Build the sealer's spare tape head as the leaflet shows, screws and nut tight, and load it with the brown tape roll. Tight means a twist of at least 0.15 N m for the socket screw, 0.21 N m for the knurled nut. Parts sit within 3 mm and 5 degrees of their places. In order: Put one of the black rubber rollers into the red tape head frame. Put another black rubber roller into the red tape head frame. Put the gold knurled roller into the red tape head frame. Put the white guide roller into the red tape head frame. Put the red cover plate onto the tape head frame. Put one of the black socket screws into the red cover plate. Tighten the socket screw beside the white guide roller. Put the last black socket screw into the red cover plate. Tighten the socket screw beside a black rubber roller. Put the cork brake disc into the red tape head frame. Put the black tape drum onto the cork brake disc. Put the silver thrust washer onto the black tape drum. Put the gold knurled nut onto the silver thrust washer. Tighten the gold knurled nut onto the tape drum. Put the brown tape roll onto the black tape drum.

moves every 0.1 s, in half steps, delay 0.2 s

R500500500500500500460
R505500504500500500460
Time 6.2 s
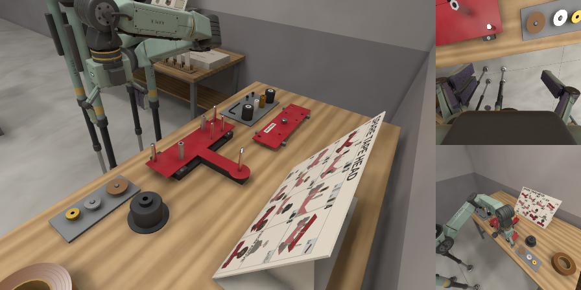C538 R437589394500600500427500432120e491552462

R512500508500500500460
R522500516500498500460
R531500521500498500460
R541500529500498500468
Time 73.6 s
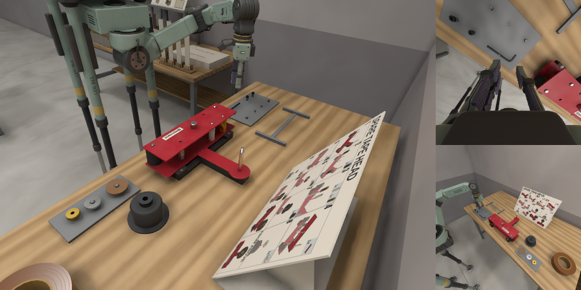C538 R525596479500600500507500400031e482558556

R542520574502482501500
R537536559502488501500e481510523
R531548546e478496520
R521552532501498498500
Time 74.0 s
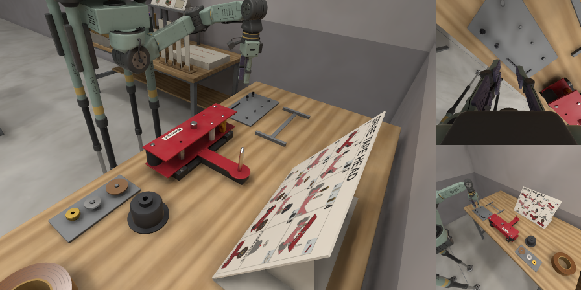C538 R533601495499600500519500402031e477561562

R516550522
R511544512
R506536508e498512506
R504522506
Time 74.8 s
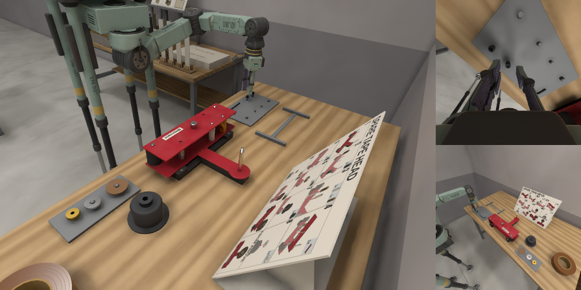C538 R538615501500600500519500402031e475565565

hold
R500508500
R500516500
R502522501
R501526498
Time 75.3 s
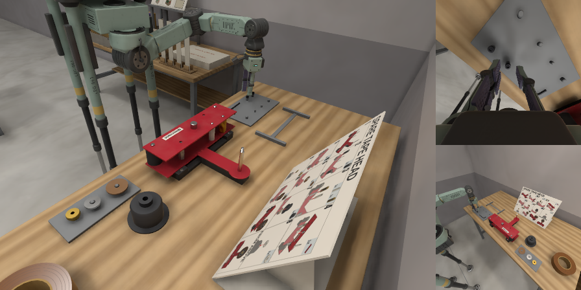C538 R538617501500600500519500402031e475566566

R501522498
R502514501
hold
hold
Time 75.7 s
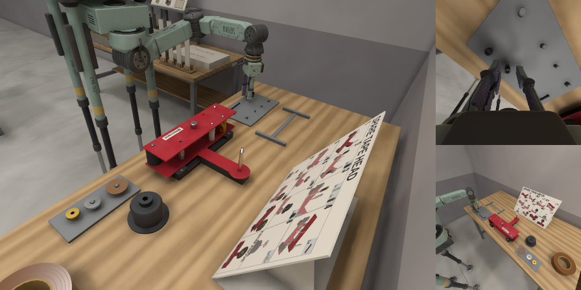C538 R538622501500600500519500402031e476568566

hold
R500500500500500500469
hold
hold
hold
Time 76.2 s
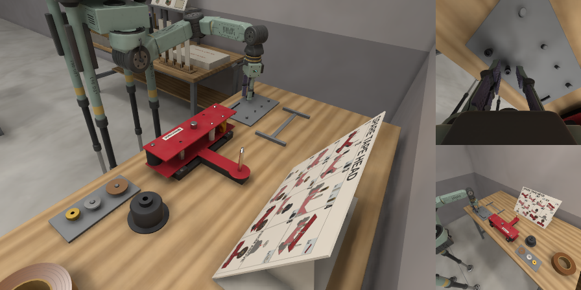C538 R538622501500600500519500402024e476568566

hold
hold
hold
hold
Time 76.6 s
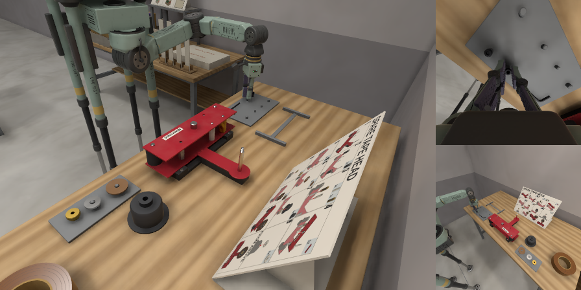C538 R538622501500600500519500402011e476568566

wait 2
R500494500
R500486500
R500478500
R500470500
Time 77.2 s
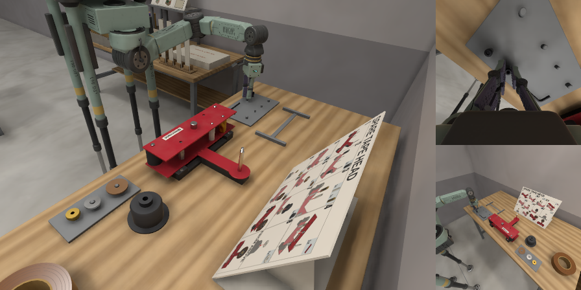C538 R538621501500600500519500402011e476568566

R500460500
R498448499
R497438497
R493432489
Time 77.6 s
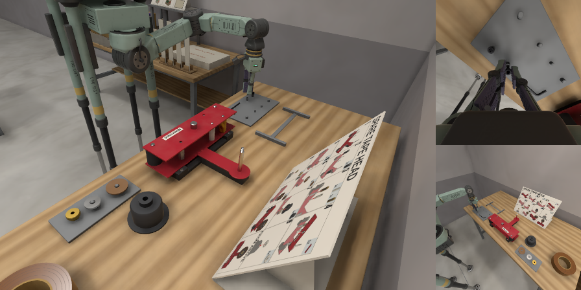C538 R538613501500600500520500402011e475564565

R484432473
R471438454
R460456438
R451476426
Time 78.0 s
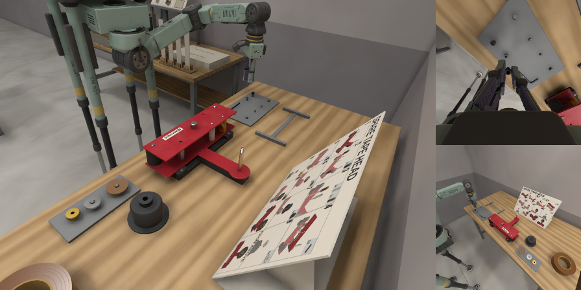C538 R535599497500600500520500402011e476556561

R450490424e514476473
R450498425
R448500423
R450502424e535514466
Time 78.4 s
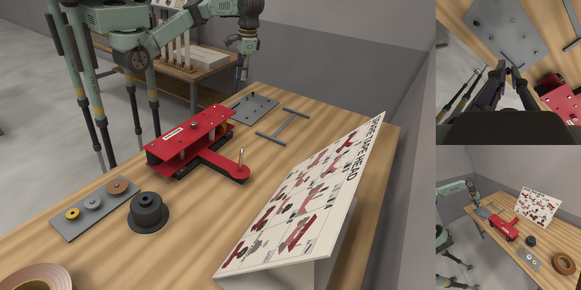C538 R527594483501600501520500402011e478552557

R448500423
R450500424
R449498421
R452500424
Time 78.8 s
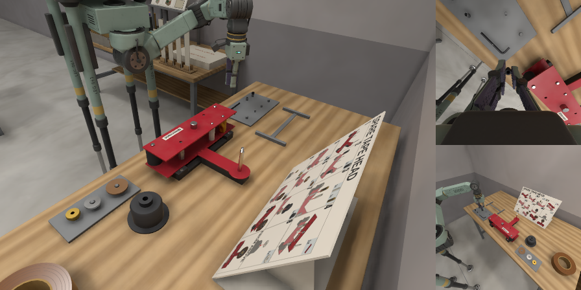C538 R515594466500600500520500402011e484552549

R452500424
R450500424e530500438
R452498431e534516438
R458500439
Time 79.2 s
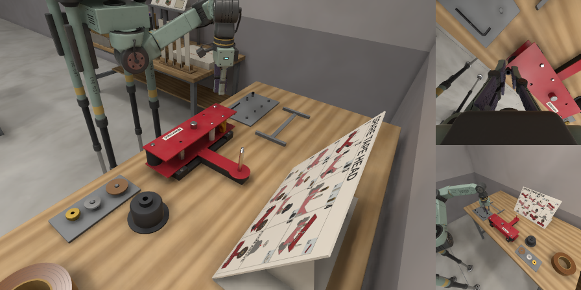C538 R505594449500600501520501402011e489547537

R465504448
R469508455
R479518469
R489524483
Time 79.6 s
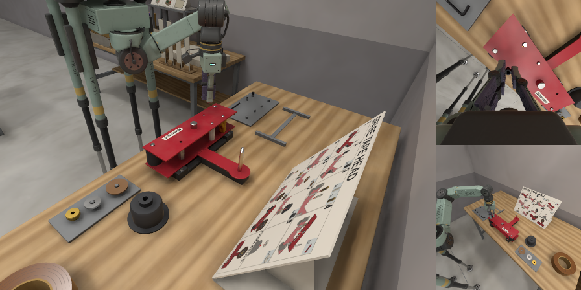C538 R494594434500600501520500402011e495548522

R498522495
R501514498
R500508500
hold
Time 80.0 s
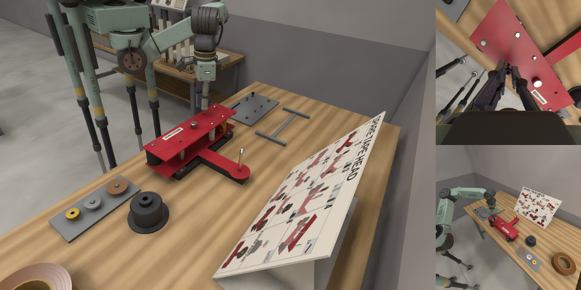C538 R492599431500600500520500402011e496549520

hold
hold
R500502500
R500506500
R501510498
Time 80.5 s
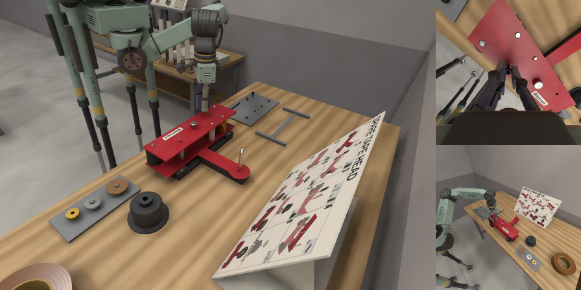C538 R492600431500600500520500402011e497550520

R501508498
hold
R502502501
R502504501
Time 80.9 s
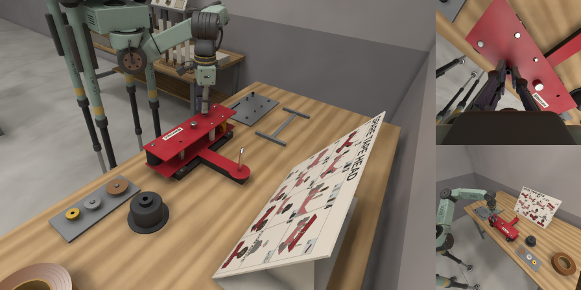C538 R492601431500600500519500402011e497550520

hold
R500502500
R500502500
R500504500
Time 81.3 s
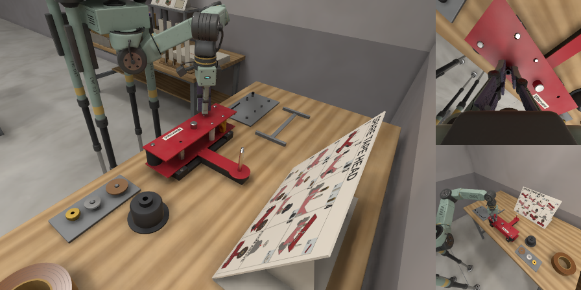C538 R492602431500600500519500402011e497551520

R498504499
R498504499
hold
R500502500
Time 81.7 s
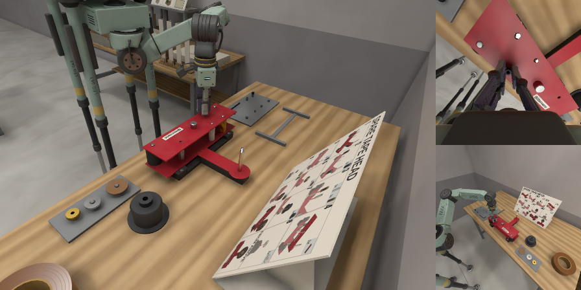C538 R492603431500600500519500402011e497551520

R500502500
R500504500
hold
R500500500
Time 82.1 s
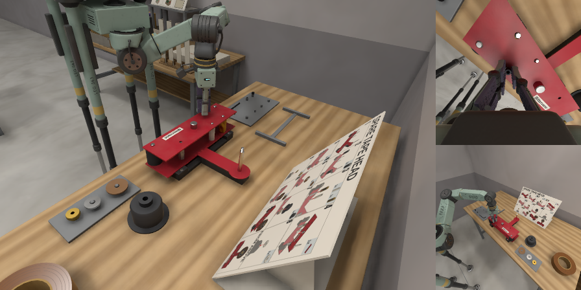C538 R492603431500600500519500402011e497551520

hold
hold
hold
hold
hold
hold
hold
hold
hold
R500502500
hold
hold
hold
R500500500
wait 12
R500500500500508500500
R500500500500520500500
R500500500500528500500
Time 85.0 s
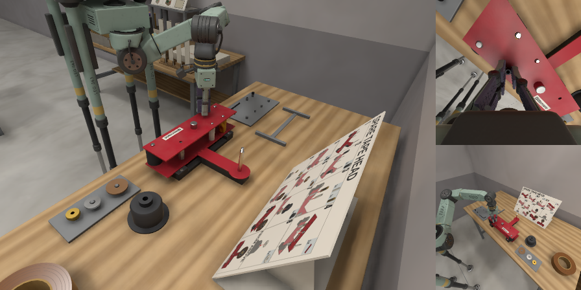C538 R492603431500600500519500402011e497551520

R500500500500530500500
R500500500500530500500
R500500500500530500500
R500500500500532500500
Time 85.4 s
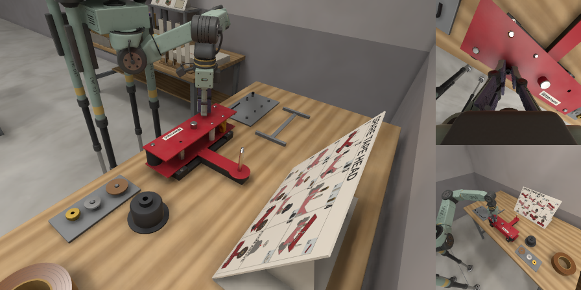C538 R492603431500600500498500400011e498554520

R500500500500532500500
R500500500500530500500
R500500500500530500500
R500500500500530500500
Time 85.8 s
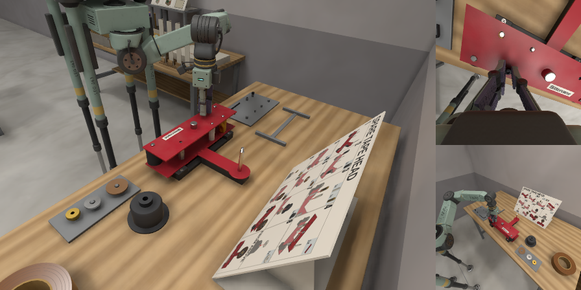C538 R492603431500600500472500404011e500557519

R500500500500530500500
R500500500500530500500
R500500500500530500500
R500500500500530500500
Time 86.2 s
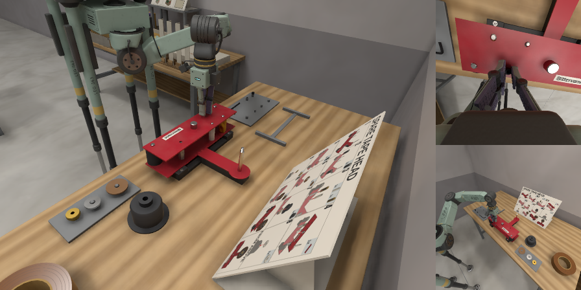C538 R492603431500600500454500411011e501559519

R500500500500530500500
R500500500500530500500
R500500500500530500500
R500500500500524500500
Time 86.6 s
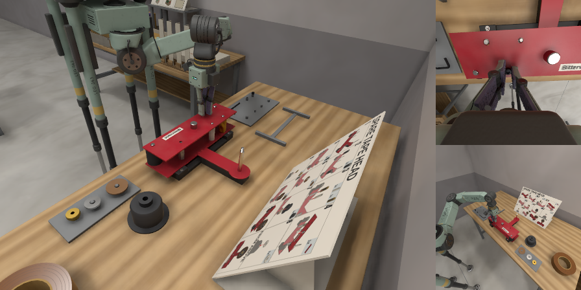C538 R492603431500600500434500425011e502562518

hold
hold
hold
R502500501500510500500
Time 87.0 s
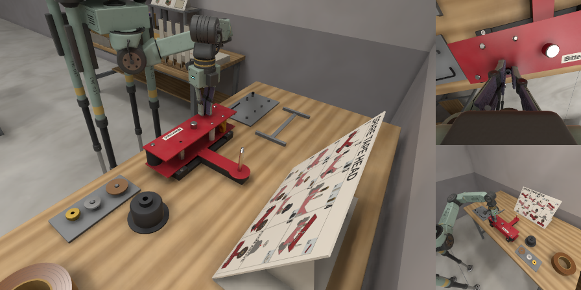C538 R492603431500600500425500434011e502564518

R500500500500530500500
R500500500500542500500
R500500500500546500500
R500500500500546500500
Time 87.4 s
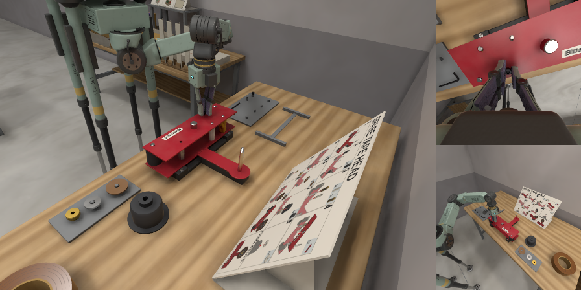C538 R492603431500600500414500450011e503566517

R500500500500546500500
R500500500500536500500
hold
hold
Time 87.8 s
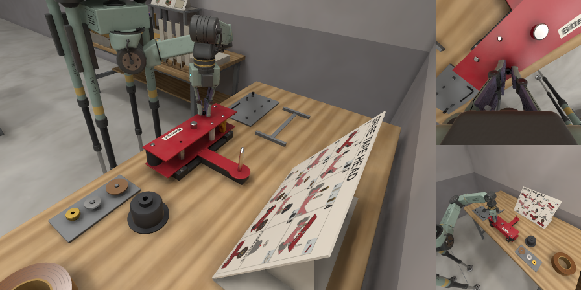C538 R492603431500600500402500479011e504569516

R502500501500500500500
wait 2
R500500500500500500515
R500500500500500500508
hold
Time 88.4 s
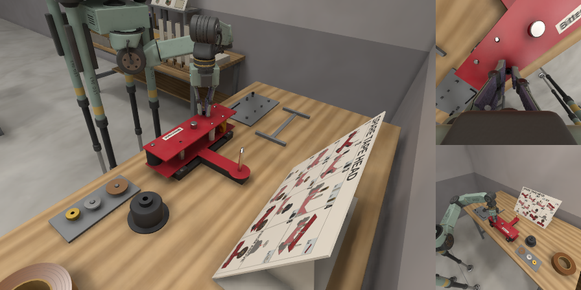C538 R492603431500600500402500481011e504570516

hold
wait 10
R500500500500486500500
R500500500500462500500
R500500500500444500500
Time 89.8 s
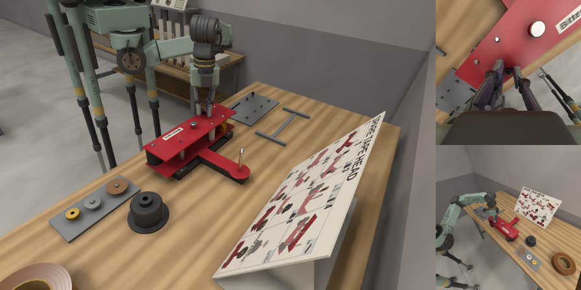C538 R492603431500600500402500480019e504569516

R500500500500438500500
R499500502500438500500
R499500502500440500500
R500500500500440500500
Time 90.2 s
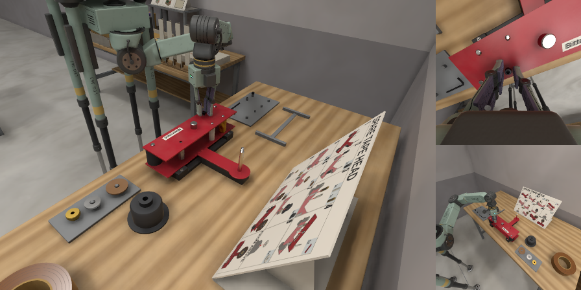C538 R492603431500600500419500442019e503565517

R500500500500438500500
R500500500500438500500
R502500501500440500500
R502498501498440499500
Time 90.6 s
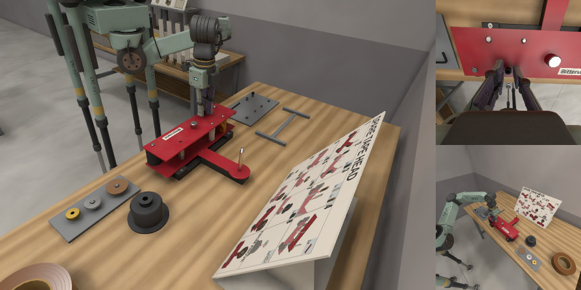C538 R492604431500600500453501412019e501560519

R500498500498440499500
R500500500500438500500
R500500500500438500500
R500500500500440500500
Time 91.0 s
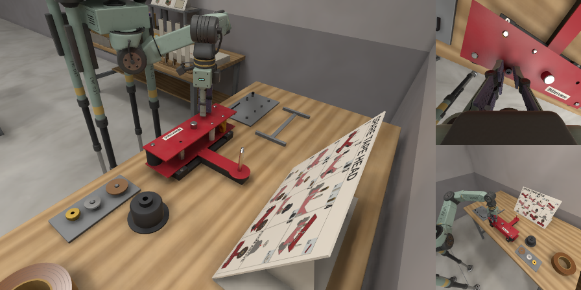C538 R492603431501600500497500400019e499555520

R500500500499438502500
R500500500500438500500
R500500500500438500500
R500500500500452500500
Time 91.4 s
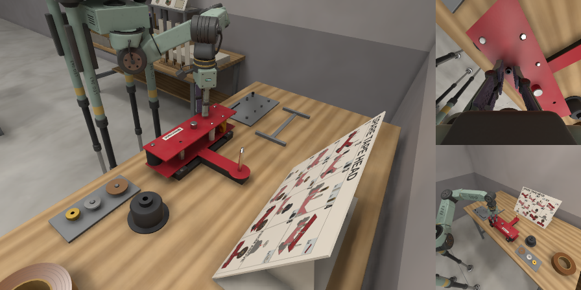C538 R492603431500600501537500407019e497552520

R500500500
hold
R500500500500500500500
hold
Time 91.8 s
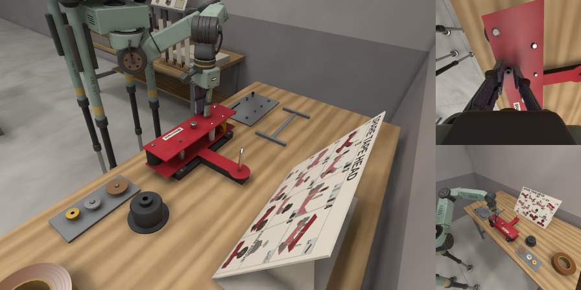C538 R492604431500600501566501424019e496548521

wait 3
R500498500500500500481
hold
R500500500
hold
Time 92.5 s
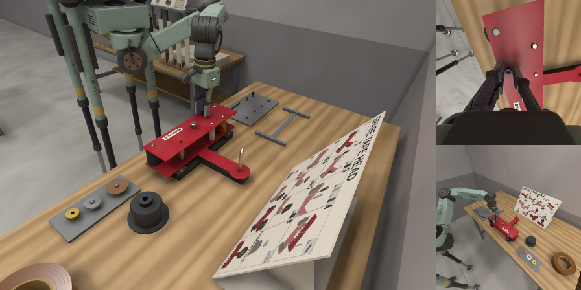C538 R492603431500600501566500425013e496548521

hold
hold
hold
hold
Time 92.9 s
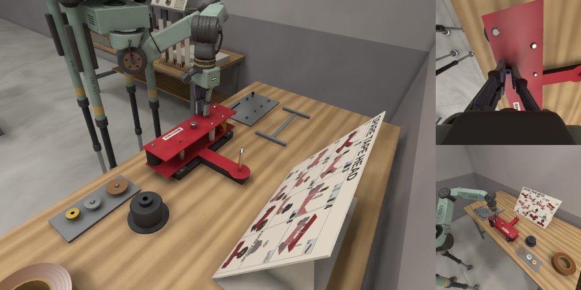C538 R492603431500600501566500425010e496548521

R500500500
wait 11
R500500500500516500500
R500500500500546500500
R500500500500568500500
R500500500499574502500
